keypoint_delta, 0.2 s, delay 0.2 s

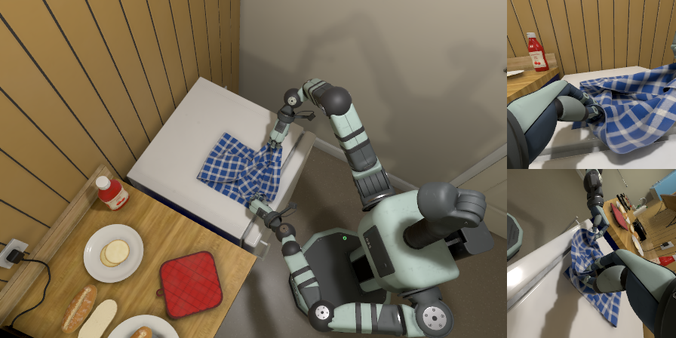R 156 1312 660, -1 100 0, -49 -1 -87, 0, tips 14 38 103, 18 49 106, 4 47 105, -11 42 102. L 80 1371 469, -1 65 76, 94 27 -22, 0, tips 11 -39 104, 18 -45 106, 3 -36 103, -11 -38 102. Camera 1417, 4 92 39, 100 -5 0

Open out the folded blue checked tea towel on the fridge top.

R520534541499501503500501502t501512495i498489496m500496498r500500500 L501500501504501498495498500t504482492i498516493m501502499r500499500
